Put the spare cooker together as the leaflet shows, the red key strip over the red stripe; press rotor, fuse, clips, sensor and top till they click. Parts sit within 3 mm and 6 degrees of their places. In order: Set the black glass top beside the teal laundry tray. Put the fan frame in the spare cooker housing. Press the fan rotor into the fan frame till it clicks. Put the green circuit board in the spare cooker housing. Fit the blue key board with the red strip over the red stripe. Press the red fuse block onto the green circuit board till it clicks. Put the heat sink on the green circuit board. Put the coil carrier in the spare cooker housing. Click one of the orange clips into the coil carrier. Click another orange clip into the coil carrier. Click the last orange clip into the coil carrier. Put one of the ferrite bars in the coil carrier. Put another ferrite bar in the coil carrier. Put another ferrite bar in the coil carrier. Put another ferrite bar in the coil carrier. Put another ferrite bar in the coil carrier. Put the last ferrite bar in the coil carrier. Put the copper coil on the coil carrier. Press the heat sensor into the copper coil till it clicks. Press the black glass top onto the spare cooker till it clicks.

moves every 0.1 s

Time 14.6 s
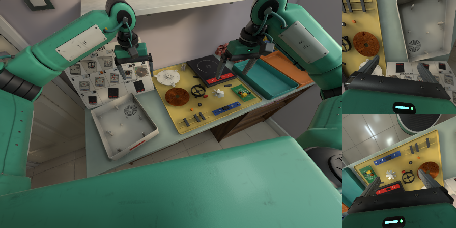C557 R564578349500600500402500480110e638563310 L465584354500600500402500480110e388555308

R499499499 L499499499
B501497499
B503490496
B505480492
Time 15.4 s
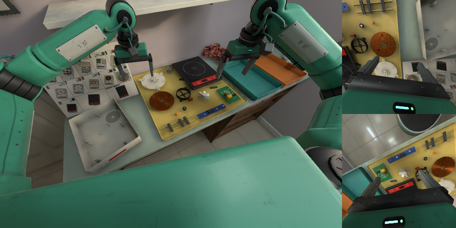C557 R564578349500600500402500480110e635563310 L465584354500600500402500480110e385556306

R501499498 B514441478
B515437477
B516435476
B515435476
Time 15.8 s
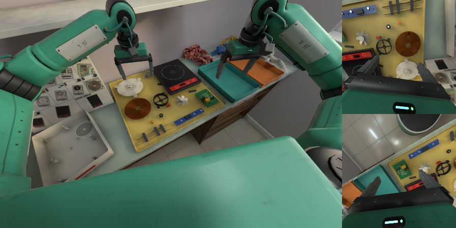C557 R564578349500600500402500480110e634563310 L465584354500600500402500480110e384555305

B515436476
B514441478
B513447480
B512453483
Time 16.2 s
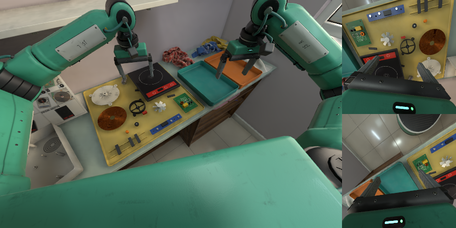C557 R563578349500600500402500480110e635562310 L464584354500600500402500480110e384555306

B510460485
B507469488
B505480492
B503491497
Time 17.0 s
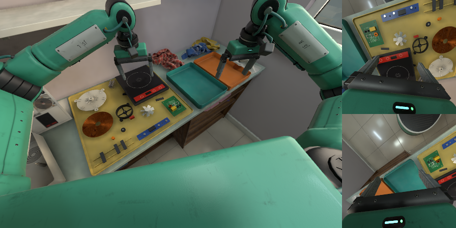C557 R564578349500600500402500480110e639563311 L464584354500600500402500480110e388556308

hold
hold
hold
hold
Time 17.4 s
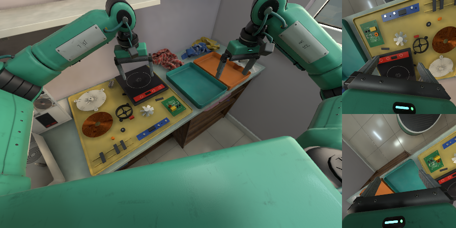C557 R564578349500600500402500480110e639563310 L464584354500600500402500480110e388555308

hold
hold
B505497506
B516492518
B526487528
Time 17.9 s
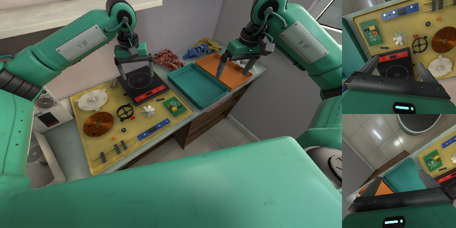C557 R564578349500600500402500480110e638563315 L465584354500600500402500480110e387556310

B526486529
B518490520
hold
hold
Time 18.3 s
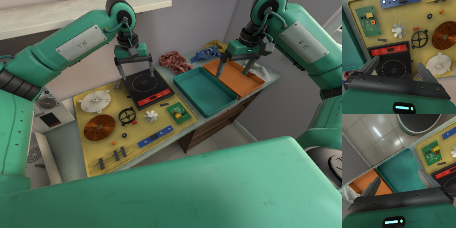C557 R564579348500600499402500480110e638562308 L464585353500600499402500480110e388555306

hold
hold
hold
hold
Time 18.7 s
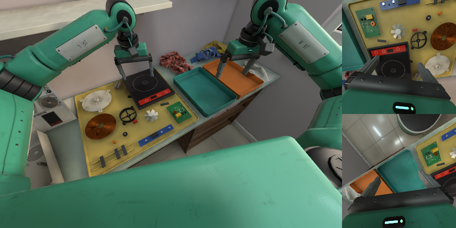C557 R564578349500600500402500480110e639563311 L465584354500600500402500480110e388556309

hold
hold
hold
hold
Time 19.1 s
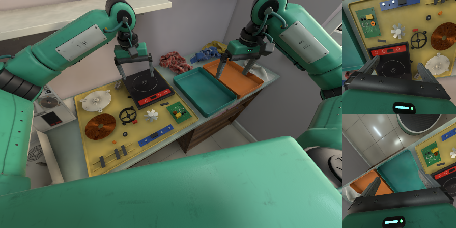C557 R564578349500600500402500480110e639563310 L465584354500600500402500480110e388555308

R494504504500510500490e497495504 L499507499500493500490e499497498
R488508509500522500500e495487507 L499515499500485500500e494492498
R482511513500532500500e493482510 L498523499500478500500e493488496
R478514515500538500500e488488514 L497528499500474500500e495495496
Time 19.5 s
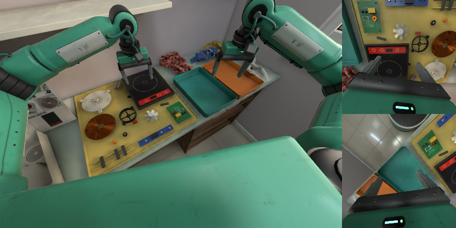C557 R559582353500600499400500509100e637558313 L464591354500600500408499461100e386552307

R477516517501541500500e485499517 L498530499500472500500
R478517518501541500500e481505519 L498531500501472500500
R478516517500541500500e482507518 L498531500501472499500
R478516517500541500500e482507517 L496529500500471499500
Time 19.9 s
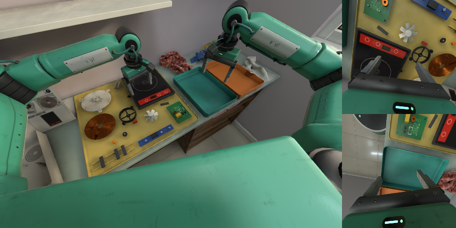C557 R550588360500600499424501566100e630558320 L464604354500600500433500426100e385557306

R478516516501541500500 L491527503500471500500
R478516516501541500500 L486524506500472500500
R478515517501541500500 L480519509500472500500
R478515517501541500500 L476511513501472500500
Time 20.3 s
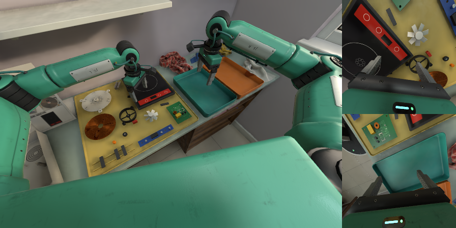C557 R541596368500600499477501597100e621561327 L458615357500600499470499405100e382563304

R478516516501541500500 L473508514501472500500
R479516517500542500500 L473507514500472500500
R479515517500541500500 L473506514500472500500
R478516517501541500500 L473506515501471500500
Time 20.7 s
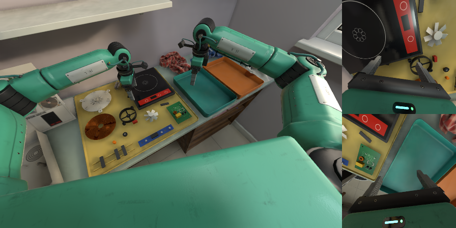C557 R532604376500600499538501592100e612565333 L447619364500600499513499401100e378565301

R478516517501541500500 L473506514501471500500
R479515516501541500500 L473507513500474500500
R478514516501541500500 L474509513500481500500
R478513517501541500500 L478511513500490500500
